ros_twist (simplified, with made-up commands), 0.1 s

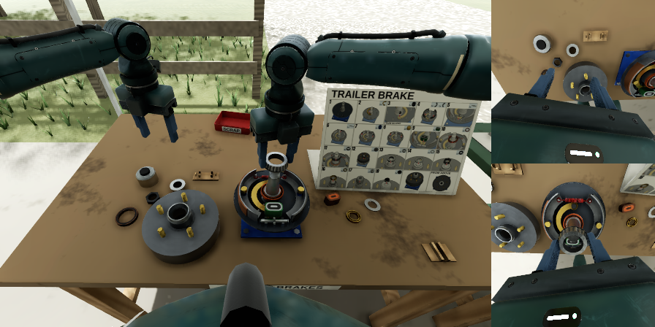R 465 -67 1009, 0 0 -100, 25 -97 0, 53. L 548 213 1016, 0 0 -100, -26 -97 0, 68. Base. Head 0 44. Camera 111 0 1338, 72 0 -70, 0 -100 0

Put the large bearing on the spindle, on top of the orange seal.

right_twist: {linear: {x: -0.002, y: 0.002, z: -0.029}, angular: {x: 0.00, y: 0.00, z: 0.00}}
right_gripper: {position: 0.042}
left_twist: {linear: {x: 0.000, y: 0.000, z: 0.000}, angular: {x: 0.00, y: 0.00, z: 0.00}}
left_gripper: {position: 0.068}
cmd_vel: {linear: {x: 0.000, y: 0.000}, angular: {z: 0.00}}
head: {pan: 0.00, tilt: 0.00}
